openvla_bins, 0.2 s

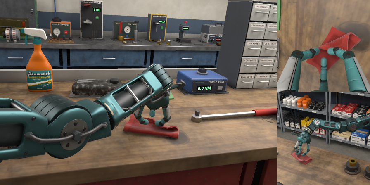R 43 86 810, -2 71 70, -10 70 -71, 27, tips 0 -23 152, 18 11 152, -18 11 152. Camera 1288, 6 -94 -33

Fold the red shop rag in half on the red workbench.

130 121 135 131 128 127 71 128 128 128 128 129 128 128 129 128
